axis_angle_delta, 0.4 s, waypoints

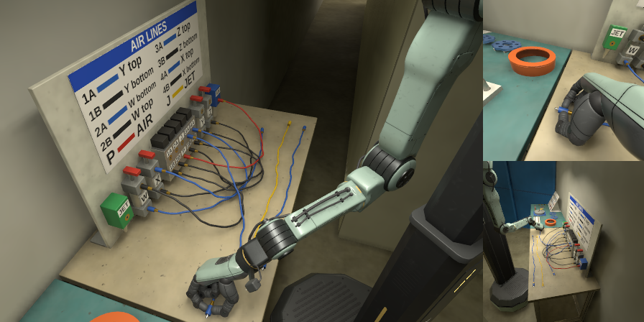R 76 518 -1, -30 32 -90, 77 63 -4, 0, tips 22 42 128, 25 68 130, 8 54 75, -14 52 67. Base. Camera -246 604 762, 66 -36 -66, -48 -88 0

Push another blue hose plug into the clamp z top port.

position: 2.5 -1.7 4.3; rotation: -0.05 -0.12 -0.99 3.7; thumb: 0.1 0.8 -0.4; index: 0.1 -0.9 -0.4; middle: 0.0 0.0 0.0; ring: 0.0 -0.1 0.0
